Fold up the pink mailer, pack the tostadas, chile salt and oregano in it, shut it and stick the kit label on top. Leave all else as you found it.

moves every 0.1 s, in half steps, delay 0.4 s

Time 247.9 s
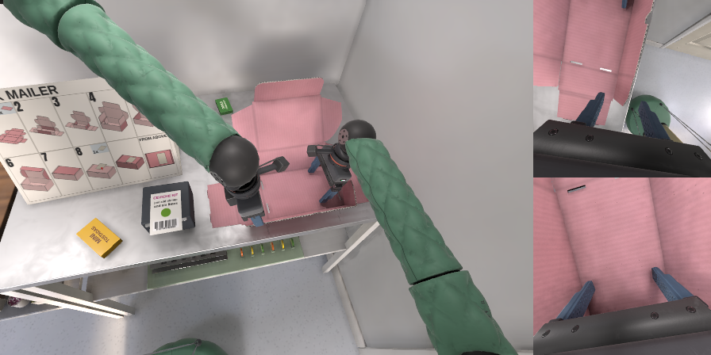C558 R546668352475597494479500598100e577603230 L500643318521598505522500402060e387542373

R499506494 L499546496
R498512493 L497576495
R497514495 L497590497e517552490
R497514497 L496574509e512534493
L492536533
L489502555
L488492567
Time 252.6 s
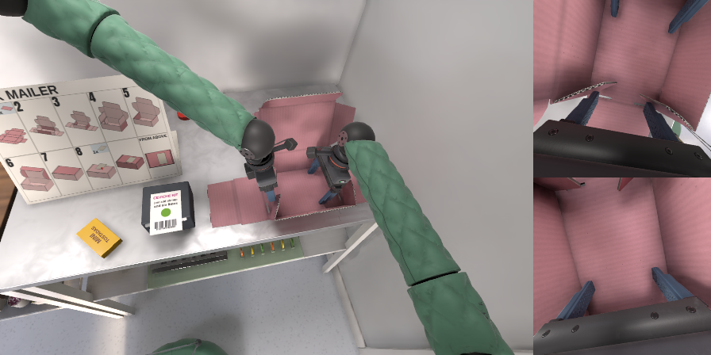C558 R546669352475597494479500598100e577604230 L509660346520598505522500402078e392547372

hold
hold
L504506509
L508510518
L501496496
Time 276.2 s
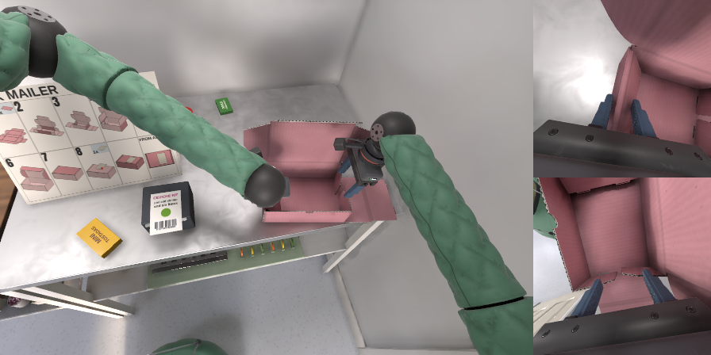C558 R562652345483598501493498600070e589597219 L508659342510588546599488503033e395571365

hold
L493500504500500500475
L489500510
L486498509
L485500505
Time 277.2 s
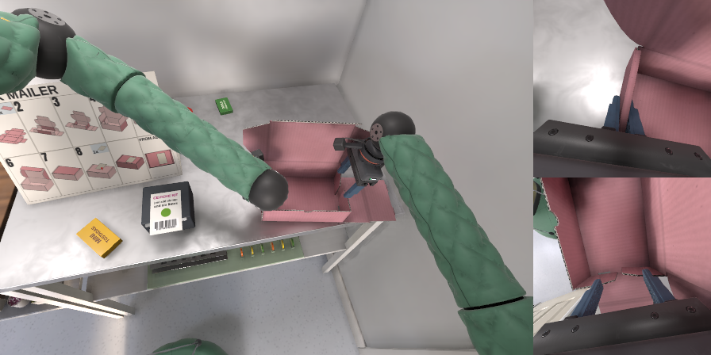C558 R561652345483598500494498600070e589597219 L505663345500586550600499502010e397571365

L497532503
L497538503
L497538503e512516493
L498536501e512514495
L498538501e512518493
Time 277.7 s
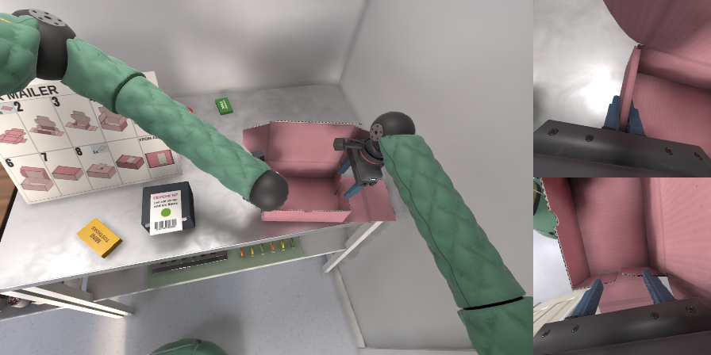C558 R561652345483598500494498600069e589597219 L505664345500587550600500501010e397572365

L497538503
hold
hold
R497508497 L497526505
R497494497 L497518505
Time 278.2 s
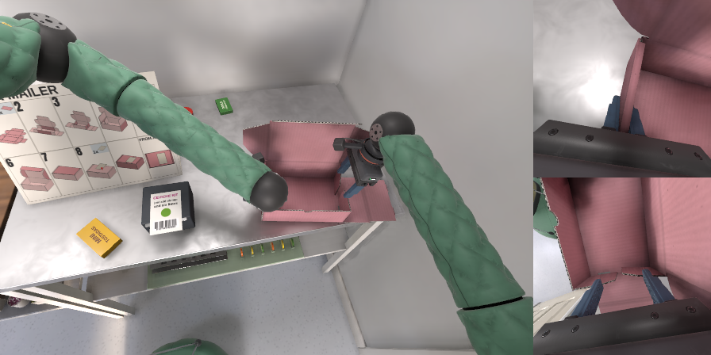C558 R561652345483599501493498600069e589597220 L505667344499588548600500501010e398573364

R499478496 L499506506
R499464496 L499496506
R509458490 L499490506
R516466485 L496486501
R513478487 L497488497
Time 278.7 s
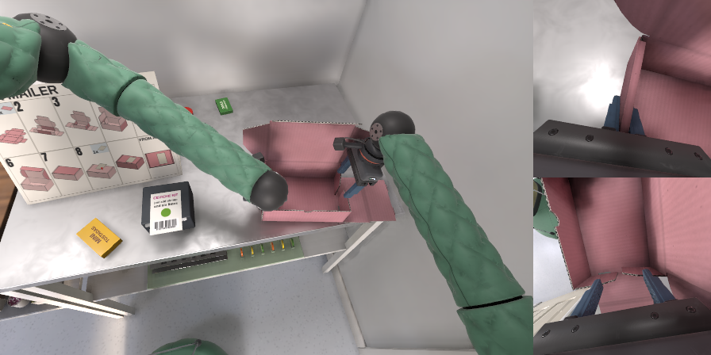C558 R561652345483598500494499600070e589597220 L505668344499588547600500501009e397573364

hold
R499498496
hold
hold
L500498498
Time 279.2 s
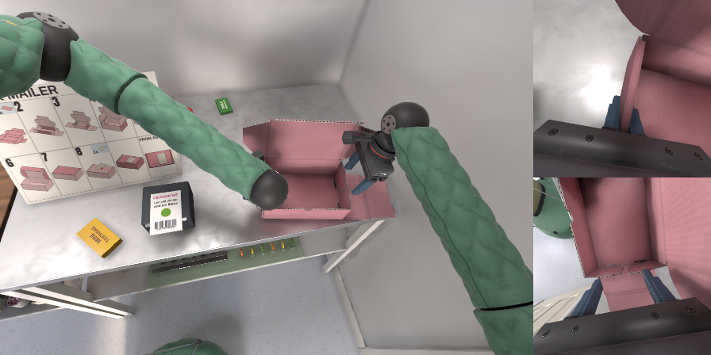C558 R564645343483598500494499600070e592595217 L505666345499587549600500502009e397573365

hold
R496498499
hold
hold
hold
R500500498 L485498494500498500500e500498500
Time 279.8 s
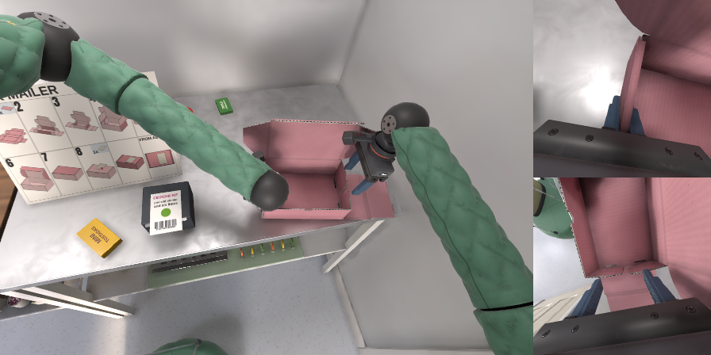C558 R564645343483598499494499600070e592595217 L505666345499587550600500502009e397572364

R502500500 L469496491500494500500e487498501
R509498514501498496500 L455496489500490498500e475502500
R517498531500494492500 L444496486500490498500
R527498550501490488500 L439498487502490500500
R533502561501490486500 L439498487500488500500
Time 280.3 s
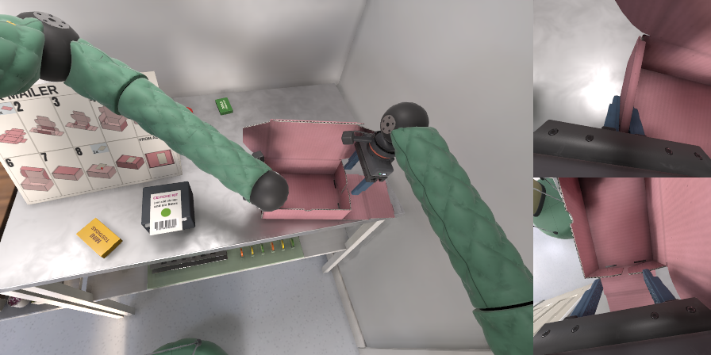C558 R564645343483598499494499600070e592595218 L504666345498587550600500502009e397572365

R534502566502490484500 L439500487500488500500
R533508561502488484500 L437498487500488500500e461500499
R526518545501490486500 L439498487500488500500e465496500
R520534529502494490500 L443496488502490500500
R511546513 L465496492502494500500
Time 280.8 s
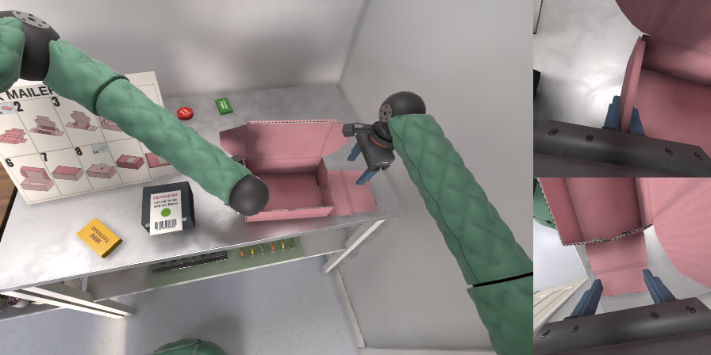C558 R569645351488599499489500599070e589591227 L492665342495586550599500510009e387573364

R504554501 L489498495
R501554496 L501502496
R499548496 L501508496
R499546498 L500514498
R497542497 L499516498
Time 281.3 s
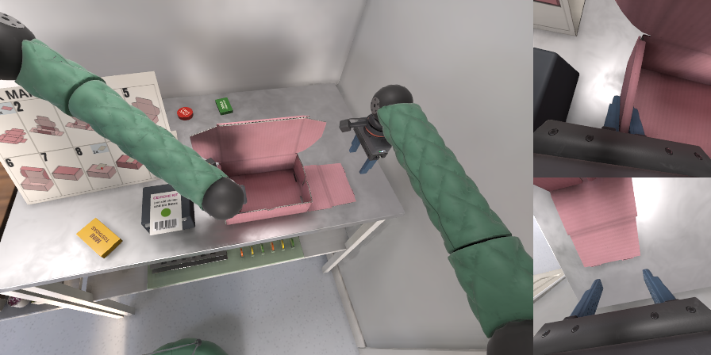C558 R575653365499600499481501598070e584588238 L476666340489586549598500521009e376572364

R499526498 L499518498
hold
hold
R503496497
hold
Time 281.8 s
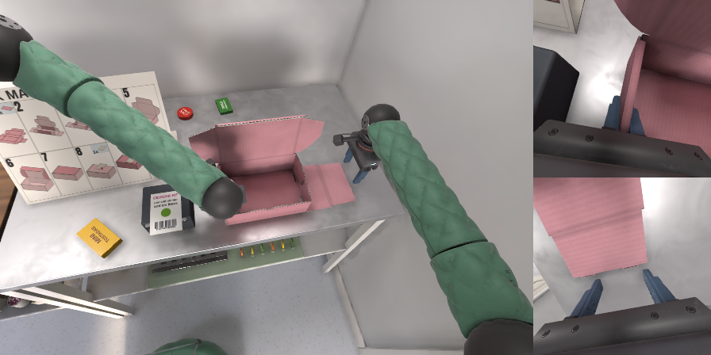C558 R575666365500600500481500598070e580593238 L476667340490587548598500521009e375573363

hold
R501494496
R503494495
hold
R501496496
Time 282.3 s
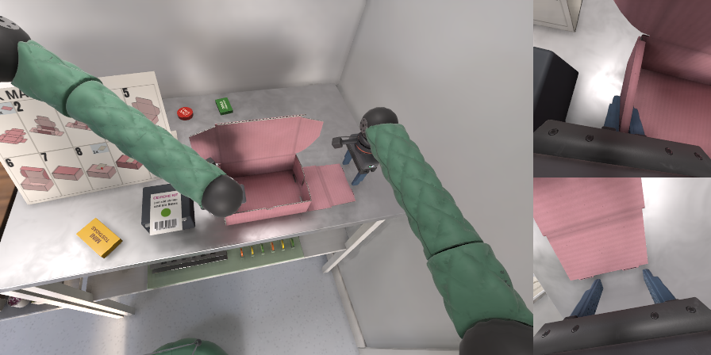C558 R575668365500600500481500598070e580593238 L476667340490588546598500520009e375573363

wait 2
R499508498500502500500 L497514495
R497518497500504500500 L499516496
R497520497500506500500
R497512497500506500500
R493504496500506500500 L497516495
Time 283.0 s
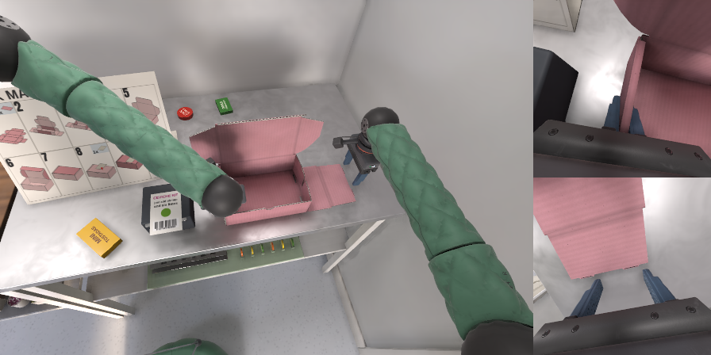C558 R575667364500600500481500598070e580593238 L476667340490588546598500520009e375573363

R487502495500508500500
R487500493500508500500
R485500494500506502500 L499516498
R483496494494504501500
R482492496487504501500
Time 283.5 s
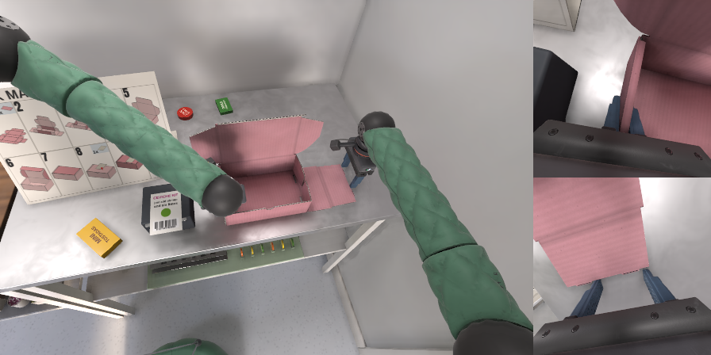C558 R575671364500600500486500599070e578595238 L476667340491588546598500520009e375573363

R482490498483502502500
R482490498483500502500
R480492497489494503500e478484540
R478496497495488505500
R480498497499486504500
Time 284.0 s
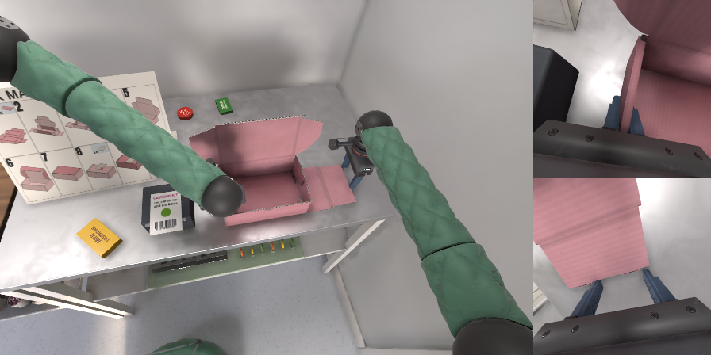C558 R574670364502600496489504599070e578594240 L476667339490589546598500520009e374573363

R482498498505492505500
R484494496513498507500
R483488494520504513500
R481478493512504526500
R479474493501502537500
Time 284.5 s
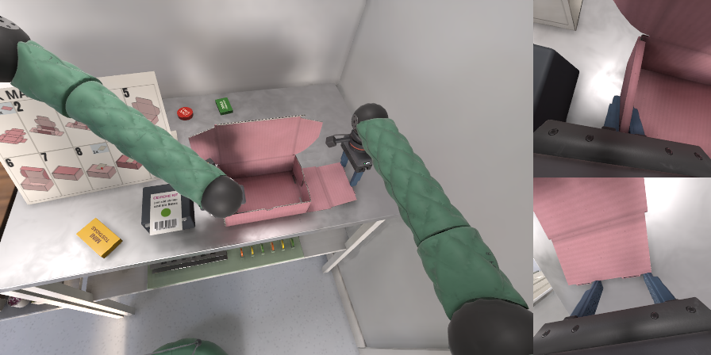C558 R573669364504599489480512597070e576591245 L476667339490588546598500521009e374573363

R478474497495500546500
R478476497492502551500
R476480496493502548500
R473484493494500542500
R469494491494500532500
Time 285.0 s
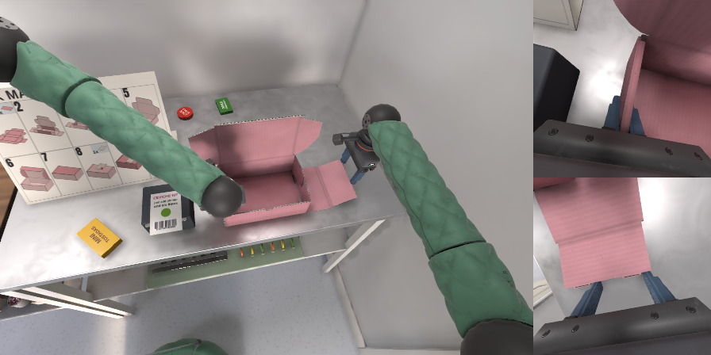C558 R571664363489599497480501598070e579593239 L475667339490588546598500521009e374573363

R467500492494502525500
R467500492488510518500
R475494492479520509505
R481482493463540499500
R486470497449560488517
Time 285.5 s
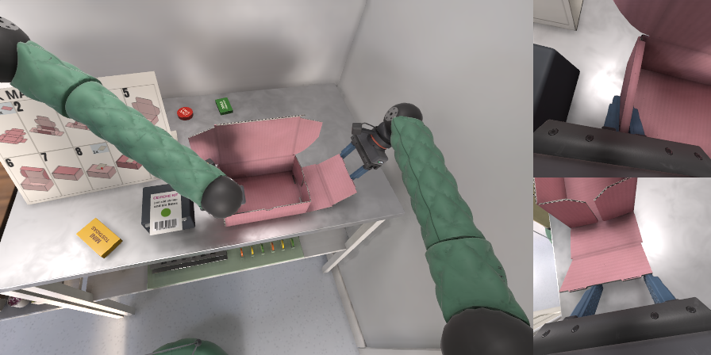C558 R566660363453588490480500598070e575595242 L475667339490588546598500521009e375573363

R483464492443572482500e492484525
R483466484441578480512e499490514
R481472477445578479500e501502496
R474478469450578476508e504514482
R466482461459578476500
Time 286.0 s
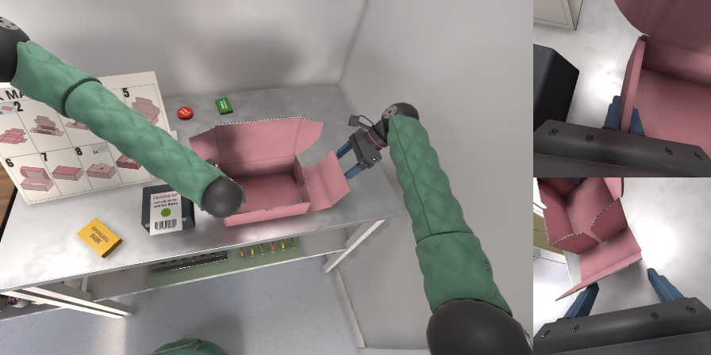C558 R560658361446582483507525597088e572595246 L476667339490588546598500520009e375573363

R457486455466574478496
R443494455479562487500
R431498463492548498479
R428508473508532502500
R432514482519522496483
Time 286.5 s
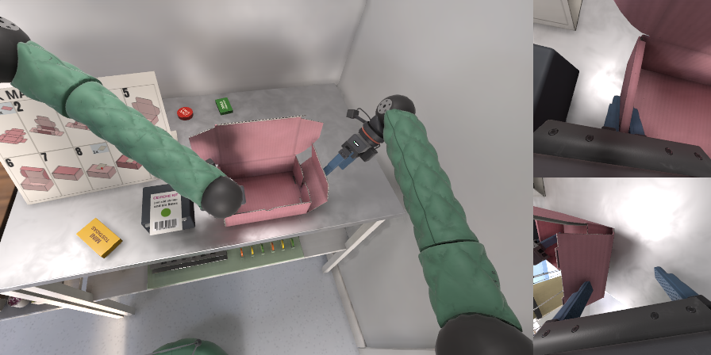C558 R555651355450585480569552550108e575598239 L476667339490588546598500520009e375573363

R439518489530516485500
R446518495539514474493
R458522502543512467500
R470526507546510464486
R486530515542508469500
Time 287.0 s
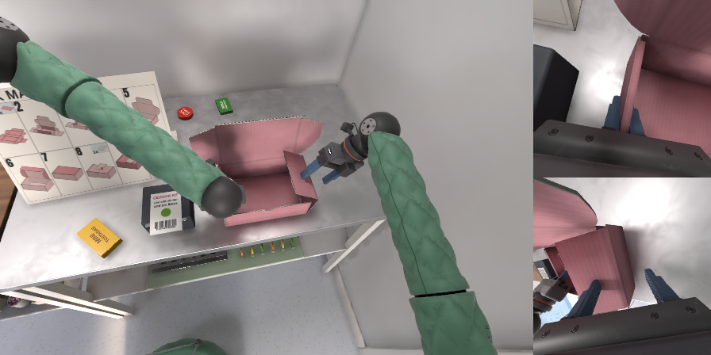C558 R538651347450587498585550516070e574611222 L476667339491588546598500520009e375573363

R500530518537504476483
R510532519529502474500
R505538515521500474500
R506528510511500482500
R505512503504500491500
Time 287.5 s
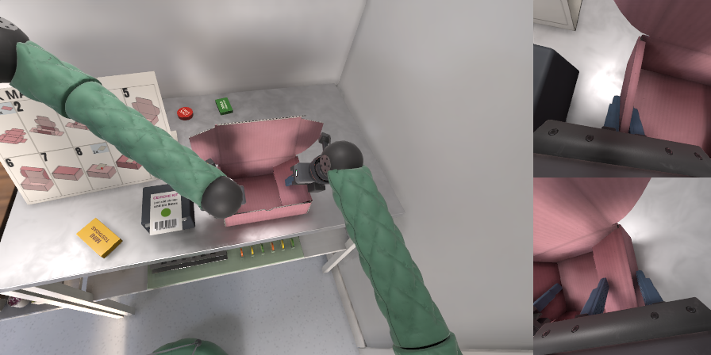C558 R528657348474590535596520519049e573620207 L476667339490588546598500520009e375573363

hold
hold
R508498500500500500476
R510496500
R512496501
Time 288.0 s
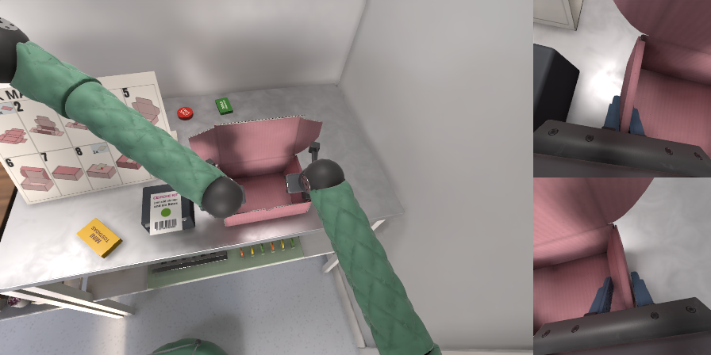C558 R530664352490587549598500520032e571623204 L476667339490588546598500521009e375573363

R510498500
R506500499
hold
R500504498
R500512498500500498497
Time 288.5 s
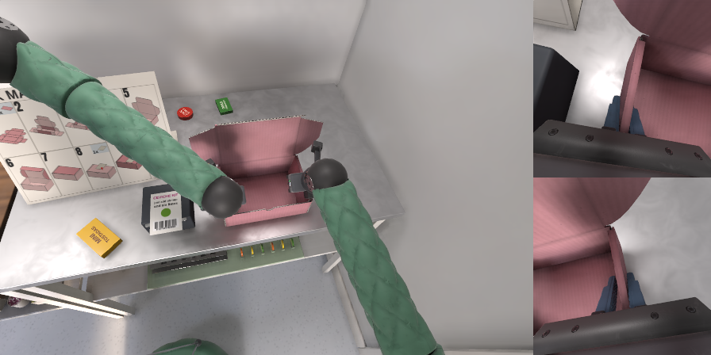C558 R531663352489587549598502520015e571623204 L476667339490588546598500520009e375573363

R500522500
R500530500500500498506
R500536498
R500546498
R500540498
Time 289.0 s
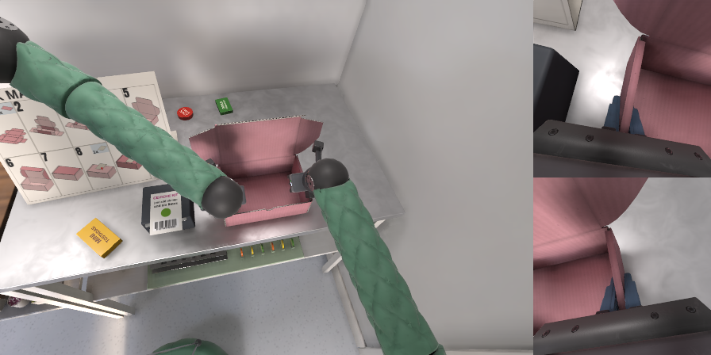C558 R532663352490586549598500520009e572622204 L476667339490588546598500520009e375573363

R500538498
R500538500
hold
hold
R500522502506502501516 L500504502508498502517
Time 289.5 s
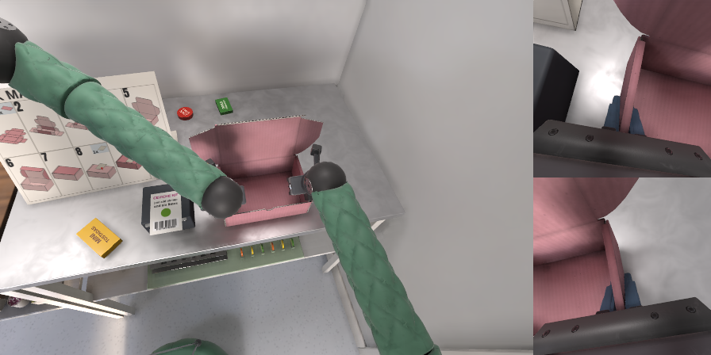C558 R532667352490587548598500520010e571623204 L476667339490588546598500521009e375573363

R500510502e499502496 L500494502e512498503
R500502502 L500486502
R498488500506500501507 L500472498508500502520
R501450486 L498446483
R505410472502498499507 L501416471502498499508e506474510
R507388463497498497500 L501404463499496498500e507468512
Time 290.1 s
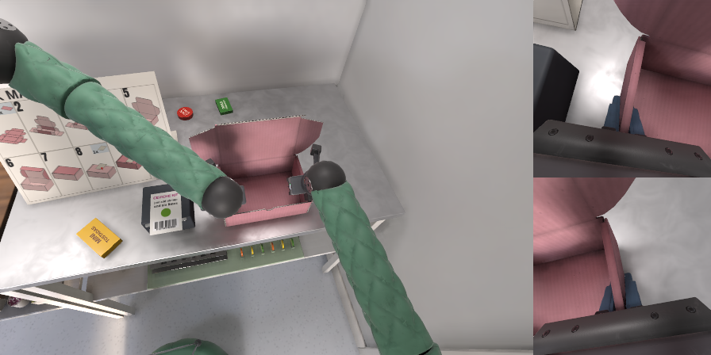C558 R532667352491588547598500520022e571623205 L476667339490588546598500521010e375573363

R507392461487494493511 L505410462494496499511e508472510
R517392473474490488500 L514432450490496500500e519488507
R526394486461486480513 L526456436486496497512e534504502
R532398495450484476500 L533480422482494496500e544524496
R531402499448482475500 L539488415481492495511e554532490
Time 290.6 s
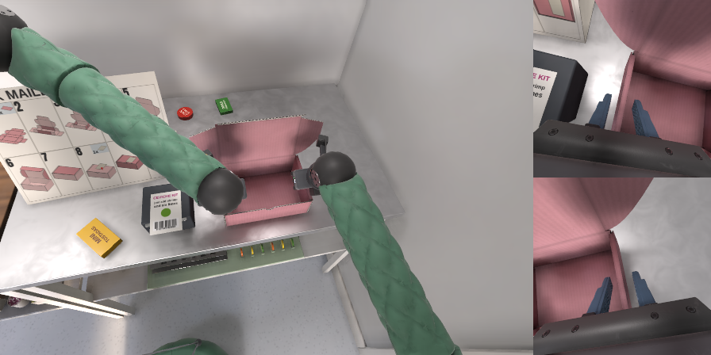C558 R534653348491588547598499520036e577619203 L476652335490588547598499522038e375568365

R518432500465488483500 L538490408481492495500e556534489
L539488405481494495512
R500494492 L537490404482494496500
L538488410482494496500
R501498496 L524494442488496497500e533520490
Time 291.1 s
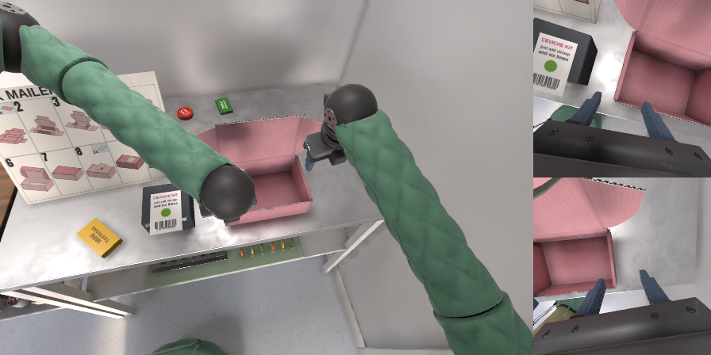C558 R540626345504599515594491534060e586599223 L483641319491593535596499526071e383570365

L509498478
hold
hold
hold
hold
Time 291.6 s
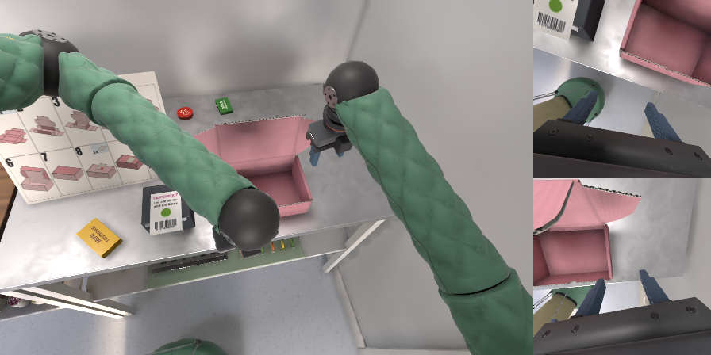C558 R541622344507599509593490536060e586595227 L492639297493598520595500531083e396579362

R499498496 L499498498
L497498497
R499500498
hold
hold
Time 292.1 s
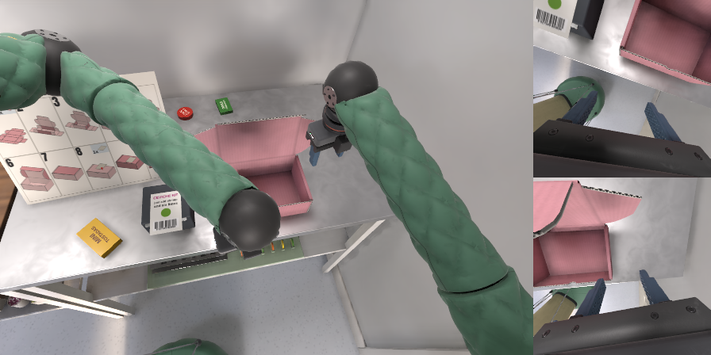C558 R541623345507599509593490536060e586595227 L493639298493598520595500532083e397579362

R499496498
R501496496 L501498496
R503496495 B500500501
R506498491 B500500502
R511498490500502500500 B499501504
R515498489 B499501506
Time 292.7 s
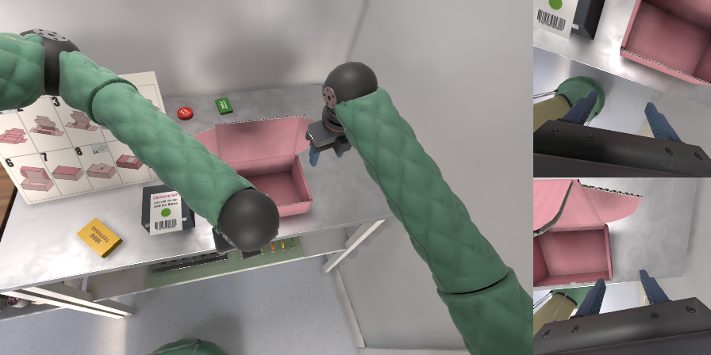C558 R541623345507599509593490536060e586596227 L492639298493598520595500532083e396579362

R516496485500504500500 B499501507
R518498484500504500500 B499501508
R523498481500504500500 B499502510
R527496480500504500500 B499502512
R532496479500506500500 B499502512
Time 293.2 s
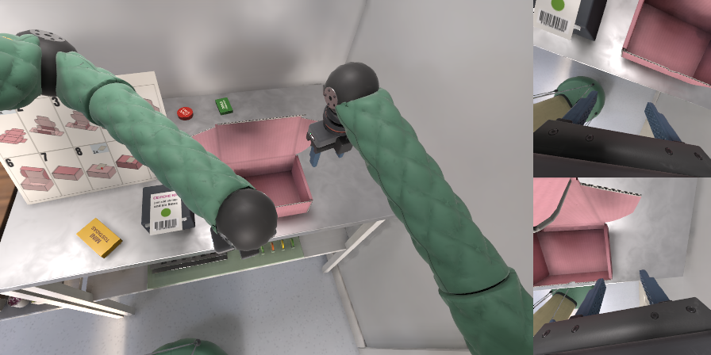C558 R541623344507599509593490536060e586595227 L491639298493598520595500533083e394579361

R535498475500506500500 B499502514
R535498473500506500500 B499502515
R540498471500506500500 B498503516
R542496469500506500500 B498503517
R543496467500508500500 B498503519
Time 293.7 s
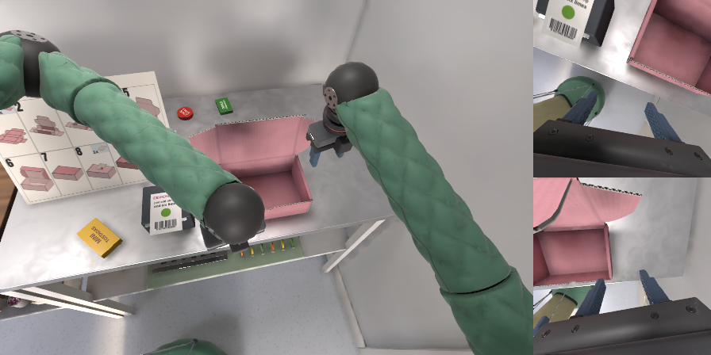C558 R541623344507599508593491536060e587595227 L486639300492598520593500536083e387579360

R545498468500508500500 B498503520
R550500463500508500500 B498503521
R552496463500508498500 B498503521
R554496462500510500500 B498504522
R555498460500510500500 B498504523
